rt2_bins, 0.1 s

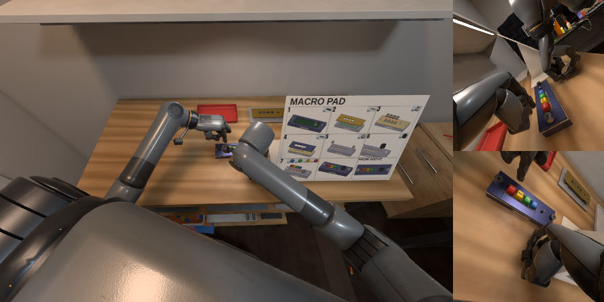R 415 46 14, -42 -20 -88, 89 12 -45, 5, tips 17 30 107, 25 59 109, 6 44 68, -13 41 60. L 502 191 57, 19 -36 -91, -43 80 -41, 0, tips 23 -44 81, 24 -47 124, 6 -44 75, -13 -41 67. Head 22 56. Camera 116 27 595, 52 21 -83, 37 -93 0

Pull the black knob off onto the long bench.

0 128 128 127 128 128 128 252 128 128 128 128 128 128 128 128 128 128 128 128 128 128 128 128 128 128 255 128 128 128 128 128 128 128 128 128 128 128 128 128 128
